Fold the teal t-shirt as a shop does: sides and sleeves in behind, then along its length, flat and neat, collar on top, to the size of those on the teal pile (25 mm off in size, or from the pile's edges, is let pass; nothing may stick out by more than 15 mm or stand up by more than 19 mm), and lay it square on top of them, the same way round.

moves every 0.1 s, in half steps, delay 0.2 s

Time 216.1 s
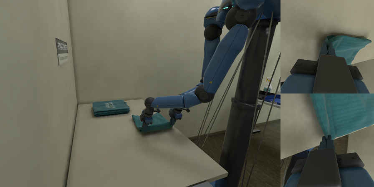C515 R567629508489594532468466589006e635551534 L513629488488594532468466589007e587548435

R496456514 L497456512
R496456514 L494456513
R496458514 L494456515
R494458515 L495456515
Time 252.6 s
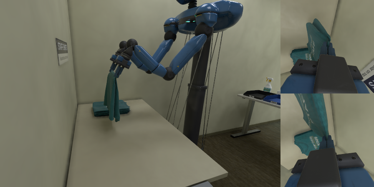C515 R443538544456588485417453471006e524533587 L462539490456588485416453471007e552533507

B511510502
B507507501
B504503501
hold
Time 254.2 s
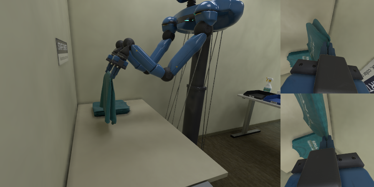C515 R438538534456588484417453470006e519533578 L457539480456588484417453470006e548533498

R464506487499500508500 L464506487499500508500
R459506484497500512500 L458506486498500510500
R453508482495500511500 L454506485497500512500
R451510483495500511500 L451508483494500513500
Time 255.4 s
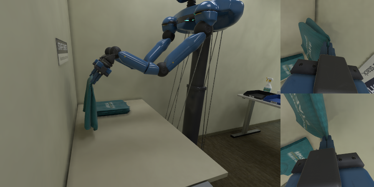C515 R409546524441578478427437474006e510525574 L428546470441578478427437474006e538524495

R468514488 L468514488498500506500
R472512490500500504500 L475512493
R479508493 L481508494498500504500
R486506496498500504500 L487506494
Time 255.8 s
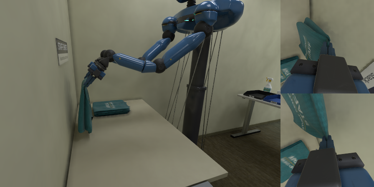C515 R400550521439576477429435474006e505519573 L419550467438576478429435475006e533518493

R494500498 L494502498
R500498500
hold
hold
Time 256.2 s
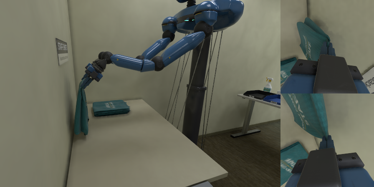C515 R396552519437574477430433475006e503516572 L416552465438575477430434475006e531515493

hold
hold
L501498498
R501498498
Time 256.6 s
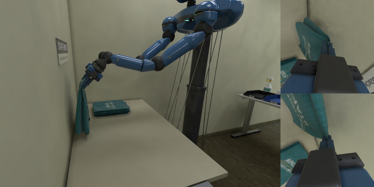C515 R396551519437574477430433475006e503516572 L416552466437575477430433475006e531515493

hold
hold
hold
hold
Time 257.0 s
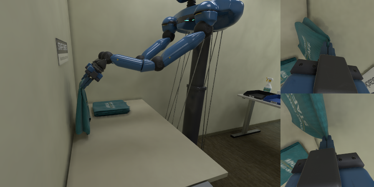C515 R396551519437574477430433475006e503516571 L416552465438575477430433475006e531515493

hold
hold
hold
R502498501
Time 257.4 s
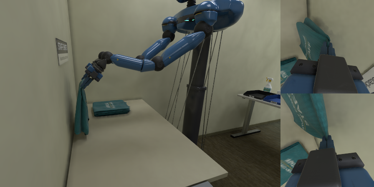C515 R396551519437574477430433475006e503516571 L416552465438575477430433475006e531515493

hold
hold
hold
hold
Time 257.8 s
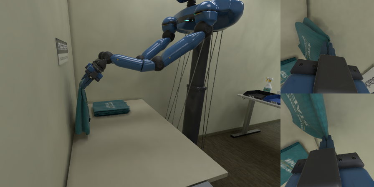C515 R396551519437574477430433475006e503516571 L416552465438575477430433475006e531515493

hold
hold
hold
hold
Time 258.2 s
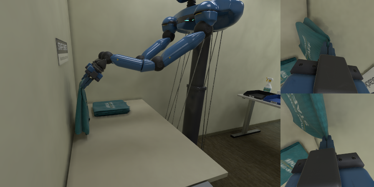C515 R396551519437574477430433475006e503516571 L416552465438575477430433475006e531515493

R488506497498500504500 L489506495500500504500
R479514493498500506500 L478514490499500506500
R489520495 L485518494498500506500
R504522502498500504500 L502522501
R517526507 L519526506
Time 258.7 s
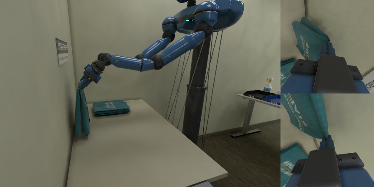C515 R394554518436573477432431475006e501514571 L413554464436573477431432475006e530513492

R526524509500500500500 L528524510
R533522510 L532522512500500500500
R535522511501500498500 L534522513501500498500
R534524513502500496500 L536524513502500496500
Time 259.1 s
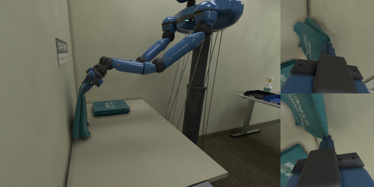C515 R397560520435572476432431476006e505519572 L417560466435573477432431476006e533518493

R533524514502500496500 L536524513502500496500
R536526513502500496500 L536524513502500496500
R538528512 L538526512
R536528513501500498500 L538528512501500498500
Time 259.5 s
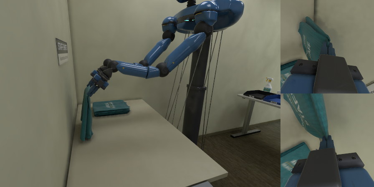C515 R405565522437574477430433475006e510526575 L425565468437575478430433475006e539525495

R533528514502500496500 L539530515502500496500
R533532514502500496500 L537532514502500496500
R534534513502500496500 L534536513502500496500
R536536511502500496500 L532536512502500496500
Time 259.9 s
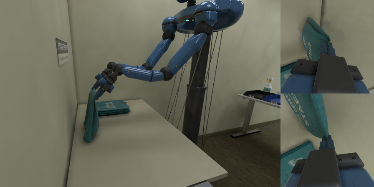C515 R413572525439576478428435474006e517532578 L433572472439576479428436474006e547532496

R536538511502500494500 L535536511500500496500
R535538511 L534536513500500496500
R535538511502500496500 L536538513502500496500
R534538513502500496500 L536538513502500496500
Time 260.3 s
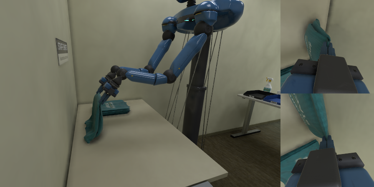C515 R421580528442579479426438473006e523537581 L441580474442579479426438474006e553537498

R534536513502500496500 L534538513502500494500
R536538513502500494500 L534538513502500494500
R537540516502500494500 L535540511502500496500
R537540514502500494500 L535538511502500496500
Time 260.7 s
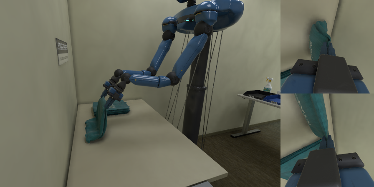C515 R428589530444581480424441472006e528540584 L448589477445581480424442473006e559540499

R538540512501500494500 L536536511502500494500
R537538514501500494500 L538536512503500493500
R537538514502500494500 L537538514503500493500
R536538513503500493500 L536540513501500492500
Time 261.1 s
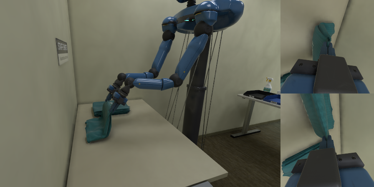C515 R437598534448584481421445472006e534544587 L456598479448583482421445472006e565543501

R534536513503500493500 L534538513501500494500
R536538513503500493500 L534538513502500494500
R536538513502500494500 L534538513503500493500
R534538513502500494500 L535536511503500493500
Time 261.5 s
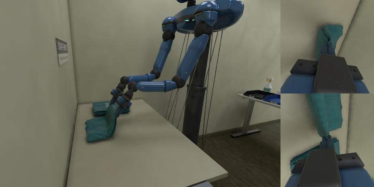C515 R444607537453586483419450471006e539546589 L464607483452586483419449471006e570546502

R532536512502500494500 L535536511502500494500
R532536512503500493500 L532536512502500494500
R534536513501500492500 L532538512503500493500
R532532512501500494500 L531534514503500493500
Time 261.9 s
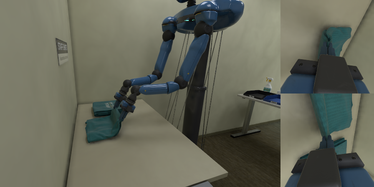C515 R452615539456589485417454470006e543547591 L471615485457589485416454470006e574547502

R532532512503500493500 L531532514501500492500
R533532510503500493500 L532532512501500492500
R533530510503500493500 L532530512503500493500
R533530510504500491500 L532528512503500493500
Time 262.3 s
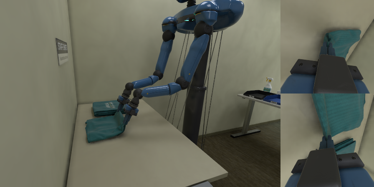C515 R459623542461591486414459469006e546548593 L478623488462591486414459470006e577548503

R532530512504500491500 L532528512504500491500
R529528513501500492500 L530528511504500491500
R528528512501500492500 L528528510503500493500
R526526511503500493500 L528526510501500492500
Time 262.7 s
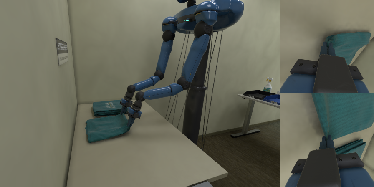C515 R466630544467594488412465468006e548549594 L485629490467594488412465468006e580549504

R525524509503500493500 L526524509501500492500
R523524508503500493500 L523524508502500494500
R521522507502500494500 L519524506502500494500
R512512503 L511514505
